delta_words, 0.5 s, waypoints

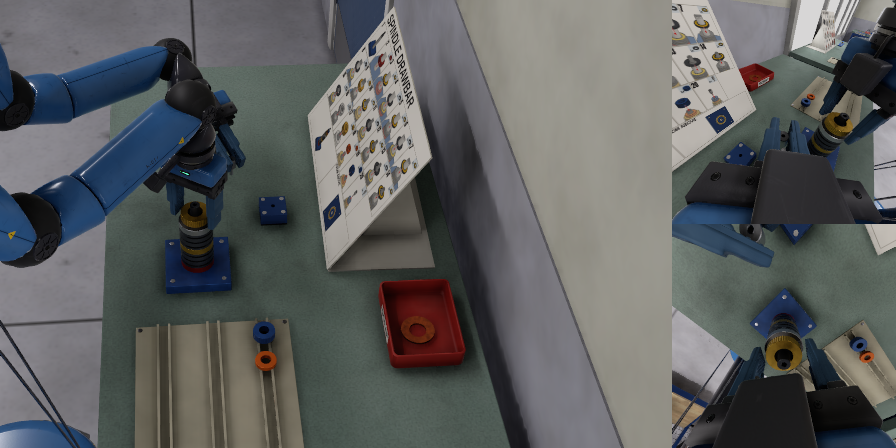R -154 1175 1163, 0 100 0, 91 0 -42, 59. L -102 1156 1270, 54 34 -77, -82 0 -57, 14. Base. Camera 2175, 5 71 70, 100 -6 0

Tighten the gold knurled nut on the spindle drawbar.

R right 0 ccw 60 L right 0 close 14 B500500500
